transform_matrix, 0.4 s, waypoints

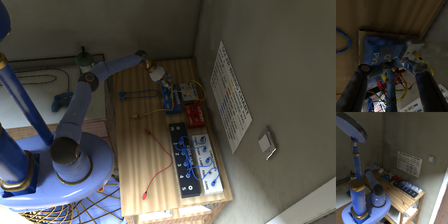R 561 469 862, 59 -19 -78, 76 -20 62, 5, tips 0 -6 143, 13 4 146, -11 3 146. Base. Camera 350 -536 2098, 12 55 -83, 99 -15 4
matrix: 0.275 0.758 0.592 0.561 0.961 -0.202 -0.187 0.469 -0.022 0.620 -0.784 0.862; gripper: 0.005; thumb: 0.000 -0.006 0.143; index: 0.013 0.004 0.146; middle: -0.011 0.003 0.146
base: 0.000 0.000 0.000

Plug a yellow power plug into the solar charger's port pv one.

matrix: 0.274 0.758 0.592 0.562 0.961 -0.202 -0.187 0.469 -0.023 0.620 -0.784 0.854; gripper: 0.001; thumb: 0.000 -0.001 0.140; index: -0.003 -0.002 0.137; middle: 0.007 -0.002 0.136
